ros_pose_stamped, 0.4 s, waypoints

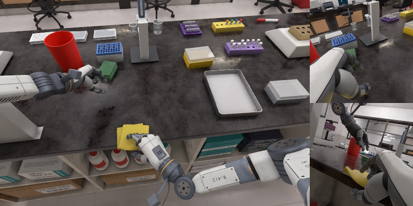R 361 39 6, 49 62 -62, 68 17 71, 26, tips 14 19 124, 15 75 126, 6 43 75, -10 40 66, -22 39 60. L 580 127 87, 9 -52 -85, -98 13 -18, 17, tips 15 -24 124, 15 -69 125, 6 -44 74, -10 -40 66, -21 -39 60. Camera 114 -10 564, 60 -8 -80, -13 -99 0
right_pose: {position: {x: 0.3614, y: 0.0391, z: 0.0061}, orientation: {x: 0.474, y: 0.764, z: 0.436, w: 0.048}}
right_gripper: {position: 0.0258}
right_thumb: {thumb_x: 0.0145, thumb_y: 0.0186, thumb_z: 0.1242}
right_index: {index_x: 0.0150, index_y: 0.0754, index_z: 0.1256}
right_middle: {middle_x: 0.0063, middle_y: 0.0434, middle_z: 0.0747}
right_ring: {ring_x: -0.0101, ring_y: 0.0402, ring_z: 0.0658}
right_little: {little_x: -0.0217, little_y: 0.0394, little_z: 0.0599}
left_pose: {position: {x: 0.5801, y: 0.1267, z: 0.0868}, orientation: {x: 0.616, y: -0.738, z: 0.238, w: 0.138}}
left_gripper: {position: 0.0173}
left_thumb: {thumb_x: 0.0148, thumb_y: -0.0244, thumb_z: 0.1241}
left_index: {index_x: 0.0152, index_y: -0.0694, index_z: 0.1251}
left_middle: {middle_x: 0.0064, middle_y: -0.0439, middle_z: 0.0741}
left_ring: {ring_x: -0.0098, ring_y: -0.0403, ring_z: 0.0661}
left_little: {little_x: -0.0212, little_y: -0.0389, little_z: 0.0598}

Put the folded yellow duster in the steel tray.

right_pose: {position: {x: 0.3699, y: 0.0385, z: 0.0059}, orientation: {x: 0.475, y: 0.764, z: 0.434, w: 0.048}}
right_gripper: {position: 0.0241}
right_thumb: {thumb_x: 0.0150, thumb_y: 0.0215, thumb_z: 0.1242}
right_index: {index_x: 0.0150, index_y: 0.0724, index_z: 0.1256}
right_middle: {middle_x: 0.0062, middle_y: 0.0434, middle_z: 0.0748}
right_ring: {ring_x: -0.0101, ring_y: 0.0402, ring_z: 0.0656}
right_little: {little_x: -0.0215, little_y: 0.0394, little_z: 0.0601}
left_pose: {position: {x: 0.5801, y: 0.1267, z: 0.0869}, orientation: {x: 0.616, y: -0.738, z: 0.238, w: 0.138}}
left_gripper: {position: 0.0176}
left_thumb: {thumb_x: 0.0149, thumb_y: -0.0242, thumb_z: 0.1241}
left_index: {index_x: 0.0151, index_y: -0.0696, index_z: 0.1250}
left_middle: {middle_x: 0.0064, middle_y: -0.0435, middle_z: 0.0733}
left_ring: {ring_x: -0.0098, ring_y: -0.0398, ring_z: 0.0660}
left_little: {little_x: -0.0210, little_y: -0.0388, little_z: 0.0598}
